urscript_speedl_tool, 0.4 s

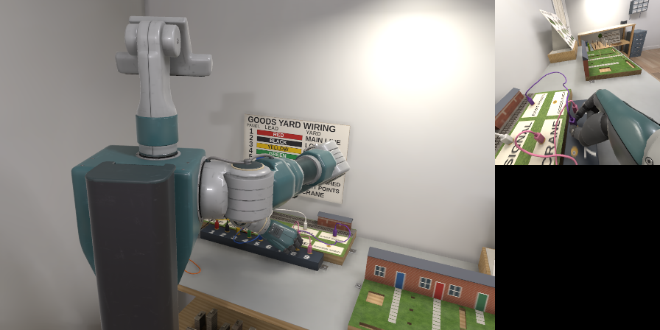R 175 615 1114, 49 69 54, 74 -1 -67, 1, tips 15 34 124, 16 57 125, 7 45 62, -10 43 56, -22 42 51. Camera 675, 1 30 95, 100 -2 0

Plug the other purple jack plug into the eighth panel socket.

speedl(in_tool([-0.005, 0.002, 0.001, 0.00, 0.00, 0.00]), a=5)
rq_move(255)
set_thumb([0.004, 0.001, -0.002])
set_index([0.000, 0.000, 0.000])
set_middle([0.000, 0.000, 0.000])
set_ring([0.000, 0.000, 0.000])
set_little([0.000, 0.000, 0.000])
